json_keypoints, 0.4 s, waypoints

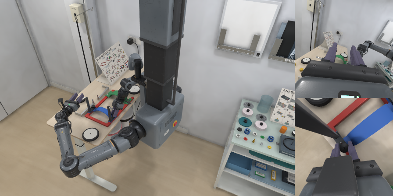R 464 -26 938, 17 47 -87, 94 -33 1, 28. L 550 184 1241, 29 -95 13, -95 -27 16, 43. Base. Camera -538 811 2228, 46 -60 -66, -79 -61 -1
{"right": {"points": [443.3, -82.9, 1042.0, 441.1, -18.5, 938.0, 486.7, -34.5, 938.4]}, "left": {"points": [515.0, 297.8, 1225.4, 519.7, 175.6, 1246.4, 579.9, 192.6, 1236.1]}, "base": [0.0, 0.0, 0.000]}

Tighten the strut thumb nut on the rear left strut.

{"right": {"points": [423.7, -71.7, 1041.8, 441.8, -5.8, 938.2, 488.0, -49.1, 938.1]}, "left": {"points": [515.3, 297.6, 1225.4, 520.1, 175.3, 1246.4, 580.3, 192.4, 1236.0]}}
